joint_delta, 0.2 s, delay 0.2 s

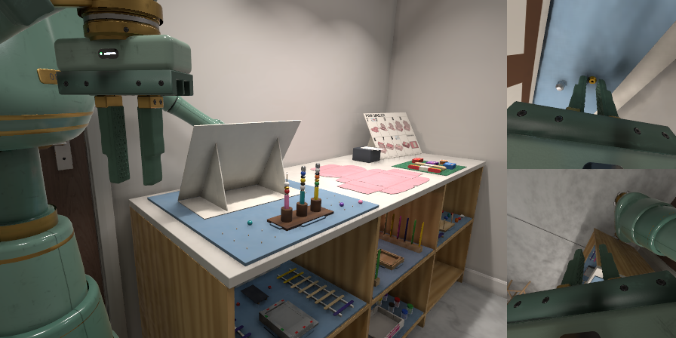R joints 23 7 -20 99 121 164 35, 417 -168 1073, 0 0 -100, -100 -8 0, 26. L joints -3 37 19 38 54 -54 -144, 186 659 824, 7 17 -98, -92 39 0, 17. Torso joints 567. Base. Camera 607 -412 1142, -26 94 -23, 96 27 0

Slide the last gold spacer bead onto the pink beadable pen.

L509500497486500506492497 B500500500
